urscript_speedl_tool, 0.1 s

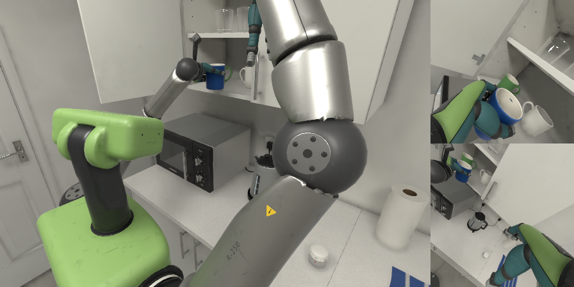R 99 44 503, 0 100 0, 56 0 83, 96, tips 15 -12 123, 21 106 124, 4 106 125, -13 107 122, -28 104 102. L 1 141 989, 78 26 57, 59 0 -81, 74, tips 15 -5 125, 20 -97 127, 4 -91 125, -13 -91 122, -27 -92 108. Camera 758, 0 43 90, 100 1 0

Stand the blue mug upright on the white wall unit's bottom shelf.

speedl(in_tool([0.000, 0.000, 0.000, 0.00, 0.00, 0.00]), a=5) # right
rq_move(0) # right
set_thumb([0.000, 0.000, 0.000]) # right
set_index([0.000, 0.000, 0.000]) # right
set_middle([0.000, 0.000, 0.000]) # right
set_ring([0.000, 0.000, 0.000]) # right
set_little([0.000, 0.000, 0.000]) # right
speedl(in_tool([0.021, -0.018, 0.084, 0.29, -0.01, -0.09]), a=5) # left
rq_move(98) # left
set_thumb([0.000, 0.000, 0.000]) # left
set_index([0.000, 0.000, 0.000]) # left
set_middle([0.000, 0.000, 0.000]) # left
set_ring([0.000, 0.000, 0.000]) # left
set_little([0.000, 0.000, 0.000]) # left
